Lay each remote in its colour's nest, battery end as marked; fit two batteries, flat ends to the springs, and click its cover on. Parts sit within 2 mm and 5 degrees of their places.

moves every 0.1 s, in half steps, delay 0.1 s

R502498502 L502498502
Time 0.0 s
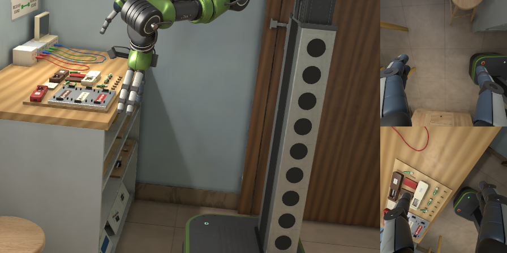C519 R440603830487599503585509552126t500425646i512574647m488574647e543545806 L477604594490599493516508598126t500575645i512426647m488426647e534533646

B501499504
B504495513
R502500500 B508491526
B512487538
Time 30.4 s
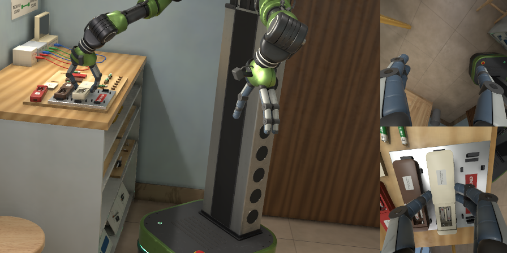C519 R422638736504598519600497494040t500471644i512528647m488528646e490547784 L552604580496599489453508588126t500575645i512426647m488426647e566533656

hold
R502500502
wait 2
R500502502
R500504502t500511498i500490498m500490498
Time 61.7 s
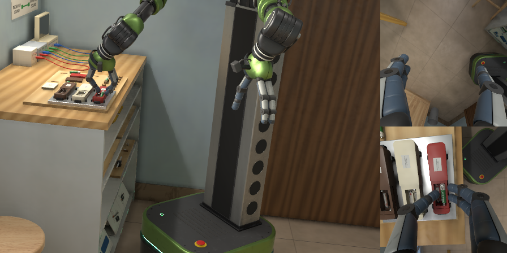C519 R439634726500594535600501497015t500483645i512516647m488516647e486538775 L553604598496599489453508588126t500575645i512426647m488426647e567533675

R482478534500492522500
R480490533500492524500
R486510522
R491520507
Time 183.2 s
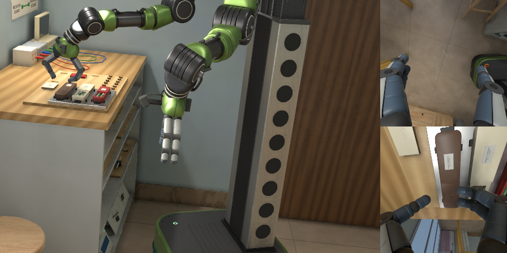C519 R401631735482598489598518494045t500468629i512530630m488531630e503567783 L500626576492599491486508599126t500575645i512426647m488426647e539556643

R454496594499502516500
R450504597507502497500
R451510587514500478500
R458516572516500466500
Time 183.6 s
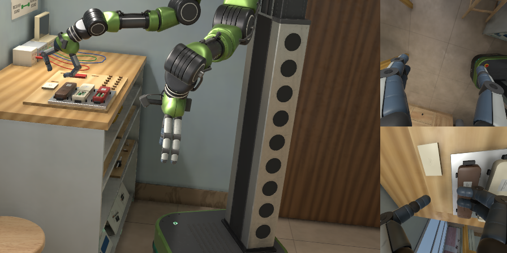C519 R392632751479597491598520493045t500468629i512530630m488531630e501567786 L500626576492599491486508599126t500575645i512426647m488426647e539556642

R466522557514500462500
R472530548512500463500
R484536534506500475500
R493538519504500487500
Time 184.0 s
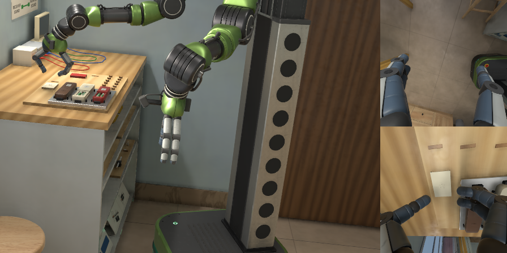C519 R387637760500600499600500494045t500468629i512530630m488531630e486561784 L500626575492599491486508599126t500575645i512426647m488426647e539556643

R501528508501500494500
hold
hold
R502500502
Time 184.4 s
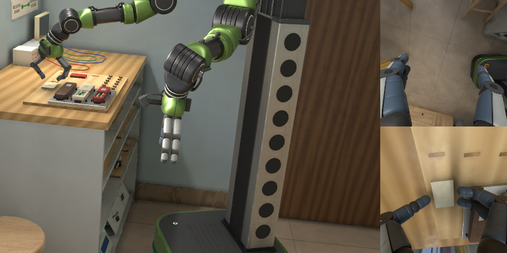C519 R387641760503600499600497494045t500468629i512530630m488531630e483559783 L500626575492599491486508599126t500575645i512426647m488426647e539556643

hold
R500502502
R500516502
R500530502
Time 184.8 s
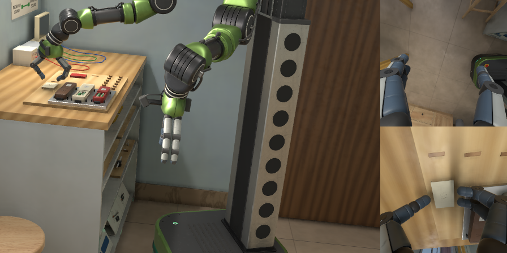C519 R387642760503600499600497494045t500468629i512530630m488531630e482559783 L500626575492599491486508599126t500575645i512426647m488426647e539556643

R500534502
R500526502502498502500
R502514502
hold
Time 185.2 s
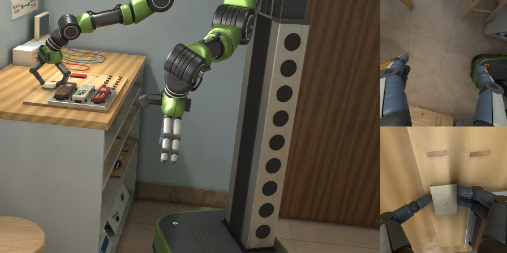C519 R387647760502600500600498495045t500468629i512530630m488531630e480558782 L500626575492599491486508599126t500575645i512426647m488426647e539556643

R504502503500500500500
R502500502
Rt500499501
hold
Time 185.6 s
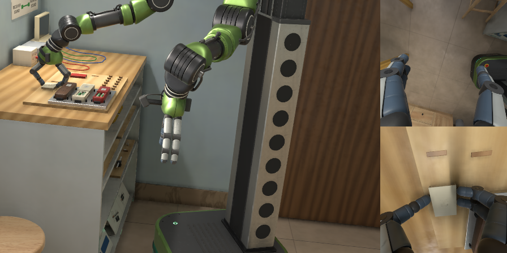C519 R387647760502600500600498495045t500469629i512530630m488531630e480558782 L500626575492599491486508599126t500575645i512426647m488426647e539556643

Rt500503501i500496500m500496500
Rt500501500i500499500m500499500
Rt500502500i500499500m500499500
Rt500502499i500499500m500499500
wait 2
R502490502
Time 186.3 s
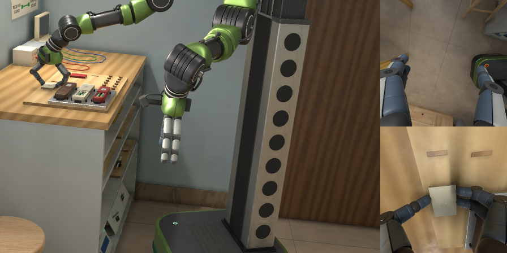C519 R387647760502600500600498495042t500470629i512529630m488529630e480558782 L500626575492599491486508599126t500575645i512426647m488426647e539556643

R504478501
R511458492
R526446478
R550444453
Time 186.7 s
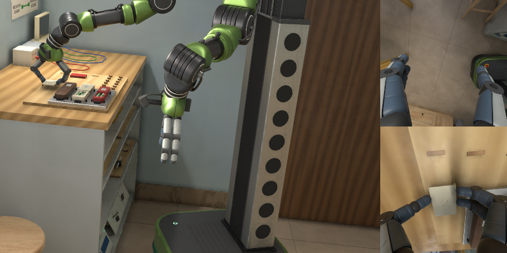C519 R388641759502600500600498495042t500470629i512529631m488529630e484560783 L500626575492599491486508599126t500575645i512426647m488426647e539556643

R572450433
R586462421
R591470416
R593480414498502498500
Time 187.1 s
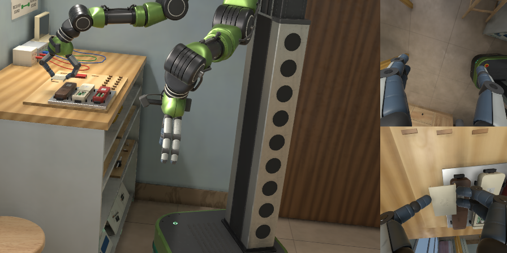C519 R402634746502600500600498495042t500470629i512529631m488529630e496565782 L500626575492599491486508599126t500575645i512426647m488426647e539556643

R591488412
R589498415
R582506422
R560518445
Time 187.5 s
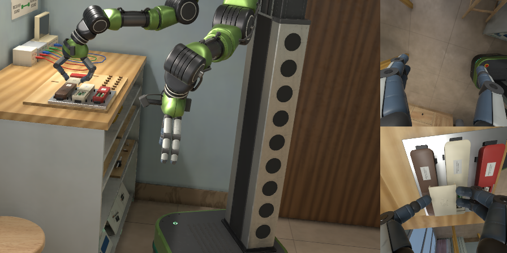C519 R419633729502600500600498494042t500470629i512529631m488529630e504567780 L500626575492599491486508599126t500575645i512426647m488426647e539556643

R535528469
R514524490
R504512499
hold
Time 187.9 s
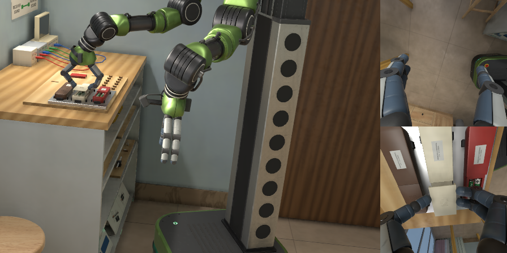C519 R422637726503600500600497494042t500470629i512529631m488529630e505567779 L500626575492599491486508599126t500575645i512426647m488426647e539556643

hold
hold
R502506502
R499512504498502498500
R499510504
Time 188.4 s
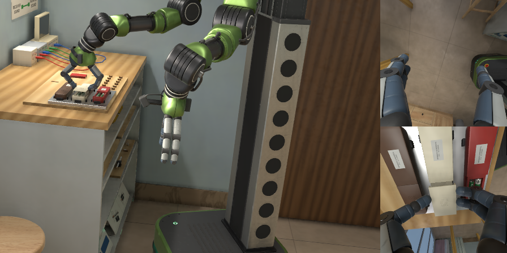C519 R422638726504600499600496493042t500470629i512529631m488529630e505567779 L500626575492599491486508599126t500575645i512426647m488426647e539556643

hold
hold
hold
R502504502
R502508502
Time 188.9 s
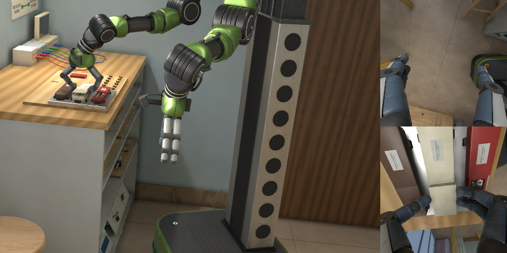C519 R422639726504600499600496493042t500470629i512529631m488529630e504567779 L500626575492599491486508599126t500575645i512426647m488426647e539556643

R502512502
R500510502500500498500
R500512502501500496500
R500510502499500494500t500501500m500498499
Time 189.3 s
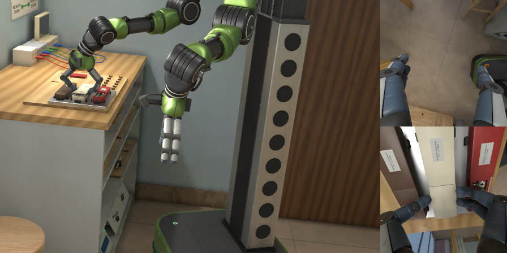C519 R422641726505600499600495493042t500470629i512528630m488529630e503566778 L500626575492599491486508599126t500575645i512426647m488426647e539556643

R501508504
R501506504
hold
hold
hold
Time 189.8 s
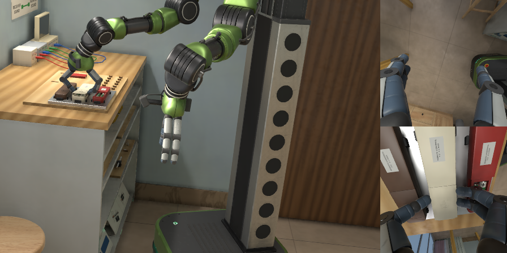C519 R422641726507600499600493493042t500470629i512529630m488529630e503566778 L500626575492599491486508599126t500575645i512426647m488426647e539556643

R502498502
R502492502
R502488502502500500500
R502486502504500499500
R502488502510500500500
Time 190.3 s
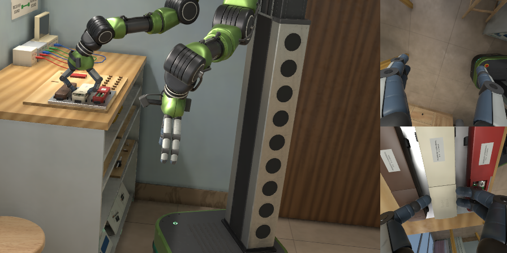C519 R422640726507600500600493493042t500470629i512529630m488529630e503566778 L500626575492599491486508599126t500575645i512426647m488426647e539556643

R502492502516498499500
R502498502516498499500
R502502502514500498500
hold
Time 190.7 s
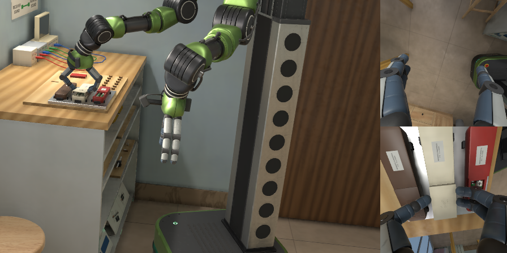C519 R422640727508599510599493493042t500470629i512528630m488529630e501565775 L500626575492599491486508599126t500575645i512426647m488426647e539556643

hold
hold
R500500502504498499500
R500502502507498497500
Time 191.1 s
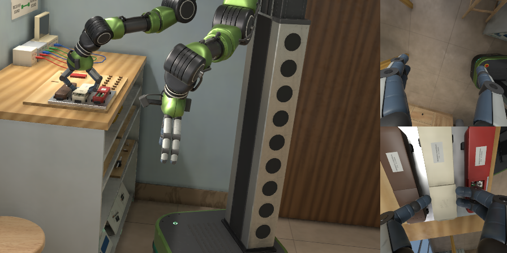C519 R422640727508599511599492493042t500470629i512528630m488529630e500564774 L500626575492599491486508599126t500575645i512426647m488426647e539556643

R500506500507498495500
R502508502503500494500
R502510502501500494500
R502510502499502494500
